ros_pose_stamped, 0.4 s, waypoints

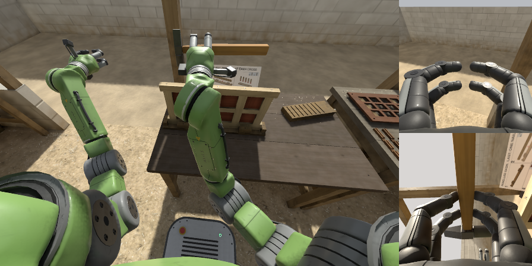R 563 55 1223, 100 7 -1, -1 0 -100, 19, tips 18 -16 145, 18 19 146, -18 18 146, -18 -14 145. L 710 548 1117, 96 26 -11, 26 -97 0, 11, tips 18 14 131, 18 -14 130, -18 -14 131, -18 14 131. Base. Head 6 53. Camera 106 14 1411, 60 6 -80, 10 -99 0
right_pose: {position: {x: 0.5633, y: 0.0547, z: 1.2234}, orientation: {x: -0.518, y: 0.485, z: -0.479, w: 0.517}}
right_gripper: {position: 0.0186}
right_thumb: {thumb_x: 0.0184, thumb_y: -0.0157, thumb_z: 0.1452}
right_index: {index_x: 0.0184, index_y: 0.0189, index_z: 0.1456}
right_middle: {middle_x: -0.0184, middle_y: 0.0178, middle_z: 0.1460}
right_ring: {ring_x: -0.0184, ring_y: -0.0135, ring_z: 0.1450}
left_pose: {position: {x: 0.7104, y: 0.5484, z: 1.1169}, orientation: {x: -0.737, y: -0.098, z: -0.663, w: 0.086}}
left_gripper: {position: 0.0112}
left_thumb: {thumb_x: 0.0184, thumb_y: 0.0137, thumb_z: 0.1309}
left_index: {index_x: 0.0184, index_y: -0.0136, index_z: 0.1305}
left_middle: {middle_x: -0.0184, middle_y: -0.0135, middle_z: 0.1307}
left_ring: {ring_x: -0.0184, ring_y: 0.0141, ring_z: 0.1307}
base: {forward: 0.0000, left: 0.0000, turn_left: 0.000}
head: {pan: 0.101, tilt: 0.920}

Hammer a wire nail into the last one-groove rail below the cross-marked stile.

right_pose: {position: {x: 0.5636, y: 0.0527, z: 1.2234}, orientation: {x: -0.516, y: 0.488, z: -0.479, w: 0.517}}
right_gripper: {position: 0.0027}
right_thumb: {thumb_x: 0.0187, thumb_y: 0.0116, thumb_z: 0.1303}
right_index: {index_x: 0.0179, index_y: -0.0251, index_z: 0.1171}
right_middle: {middle_x: -0.0194, middle_y: -0.0242, middle_z: 0.1200}
right_ring: {ring_x: -0.0194, ring_y: 0.0275, ring_z: 0.1180}
left_pose: {position: {x: 0.7110, y: 0.5468, z: 1.1172}, orientation: {x: -0.737, y: -0.098, z: -0.663, w: 0.087}}
left_gripper: {position: 0.0119}
left_thumb: {thumb_x: 0.0184, thumb_y: 0.0135, thumb_z: 0.1308}
left_index: {index_x: 0.0184, index_y: -0.0138, index_z: 0.1308}
left_middle: {middle_x: -0.0184, middle_y: -0.0141, middle_z: 0.1310}
left_ring: {ring_x: -0.0184, ring_y: 0.0141, ring_z: 0.1311}
base: {forward: 0.0130, left: -0.0519, turn_left: -0.031}
